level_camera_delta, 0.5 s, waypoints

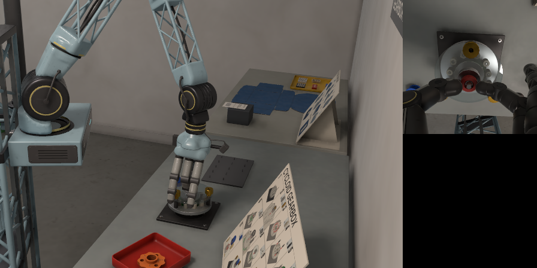R 3 694 1309, -3 100 1, -27 0 -96, 20, tips 0 -24 159, 30 100 175, 0 19 160, -30 94 176. Camera 792, 2 37 93, 100 -5 0

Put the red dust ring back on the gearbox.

R500506500499500498502t500499500i500500500m500501500r500500500
